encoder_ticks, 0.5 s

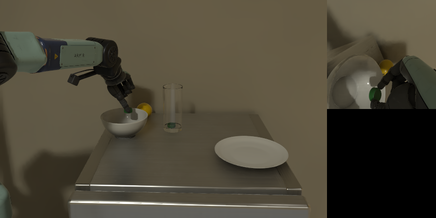R joints -5 55 96 113 -51 38 -44, 101 481 97, 21 36 -91, -87 50 0, 12, tips 15 27 124, 15 64 126, 6 45 65, -10 41 58, -22 41 52. Camera 948 -120 449, -70 63 -33, 67 74 -1
1996,2676,3136,3333,1470,2480,1543,12,15,27,124,15,64,126,6,45,65,-10,41,58,-22,41,52

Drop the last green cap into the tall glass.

1989,2648,3168,3277,1509,2531,1554,0,16,36,123,16,55,124,6,45,64,-10,41,59,-21,40,53
